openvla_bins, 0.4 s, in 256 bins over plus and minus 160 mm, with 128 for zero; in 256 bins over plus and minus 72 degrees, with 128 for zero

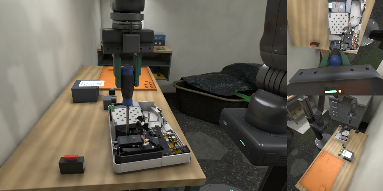R -40 -34 422, -4 91 42, 94 -11 32, 33. Camera 379, 5 -91 -41

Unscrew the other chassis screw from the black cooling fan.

128 128 128 127 158 142 1
